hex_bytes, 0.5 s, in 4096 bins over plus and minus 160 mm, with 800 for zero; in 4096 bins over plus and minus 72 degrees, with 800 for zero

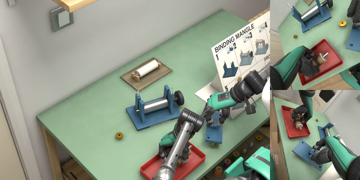R 291 1068 925, 0 100 0, -99 0 12, 9, tips 17 32 125, 23 56 126, 6 55 124, -10 43 56, -22 42 51. L 157 1098 791, 21 93 -30, 63 -36 -69, 27, tips 15 -25 124, 21 -67 125, 4 -68 125, -13 -68 121, -28 -65 109. Base. Camera 1967, 0 70 71, 100 -1 0

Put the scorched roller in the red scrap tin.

800800800800800800FFF8008008008008008008008008008008008008008008008077DD86C800800800DE27F37FF80080080080080080080080080080080580C801800800800
